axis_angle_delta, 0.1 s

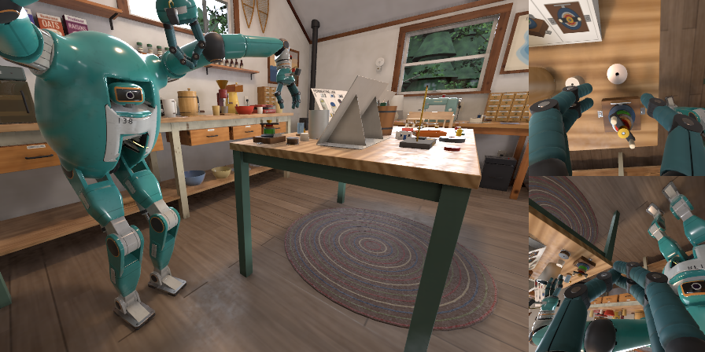R 482 -46 1063, -20 50 -84, -82 -56 -13, 0, tips 0 -3 145, 12 3 146, -12 3 146. L 594 406 950, 19 -6 -98, -38 -92 -1, 68, tips 0 43 146, 12 -42 146, -12 -42 147. Base. Camera 945 -552 936, -43 86 -29, 90 44 -2

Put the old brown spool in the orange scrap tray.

right position: 0.0 0.0 0.0; thumb: 0.0 0.3 -0.1; index: 0.0 -0.2 -0.1; middle: 0.0 -0.3 -0.1
left position: 1.2 -0.3 -4.5; rotation: -0.33 -0.91 -0.25 4.0; gripper: 7.5; thumb: 0.0 0.4 0.0; index: 0.0 -0.4 0.0; middle: 0.0 -0.5 0.0
base: 0.0 0.0 0.0
